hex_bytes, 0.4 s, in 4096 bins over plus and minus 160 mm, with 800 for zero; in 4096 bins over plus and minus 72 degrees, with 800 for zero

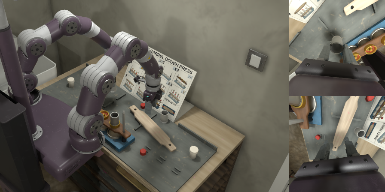R 72 1038 1125, -1 100 0, 42 1 91, 49. L -127 1036 1318, 0 100 0, -4 0 -100, 40. Base. Camera 1226, 3 65 76, 100 -4 0

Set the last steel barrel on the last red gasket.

75C8D28648028026397A26BC9877B68007FF75C9D9800800800
